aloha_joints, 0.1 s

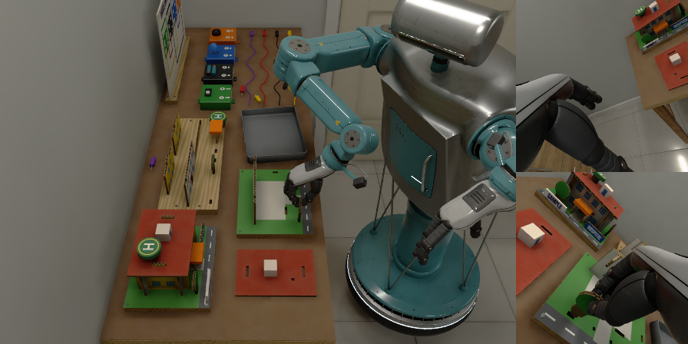R joints 118 -2 -99 101 64 -103 124, 513 40 88, 8 -3 -100, 92 -39 8, 1, tips 15 38 124, 21 54 125, 5 54 125. L joints 51 92 16 125 98 -99 36, 412 391 292, 0 0 -100, -100 0 0, 96, tips 15 12 123, 21 -106 124, 4 -106 125. Torso joints 131. Base. Camera 915 749 981, -27 -66 -70, -92 38 -1
[0.891, 1.601, 0.273, 2.174, 1.714, -1.724, 0.620, 1.00, 0.015, 0.012, 0.123, 0.021, -0.106, 0.124, 0.004, -0.106, 0.125, 2.063, -0.041, -1.736, 1.768, 1.122, -1.797, 2.171, 0.01, 0.015, 0.038, 0.124, 0.021, 0.054, 0.125, 0.005, 0.054, 0.125, 0.131, 0.000, 0.000, 0.000]

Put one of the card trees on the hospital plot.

[0.891, 1.603, 0.273, 2.174, 1.715, -1.722, 0.620, 1.00, 0.015, 0.012, 0.123, 0.021, -0.106, 0.124, 0.004, -0.106, 0.125, 2.061, -0.035, -1.741, 1.778, 1.113, -1.785, 2.162, 0.00, 0.017, 0.053, 0.118, 0.020, 0.045, 0.121, 0.005, 0.048, 0.122, 0.131, 0.000, 0.000, 0.000]
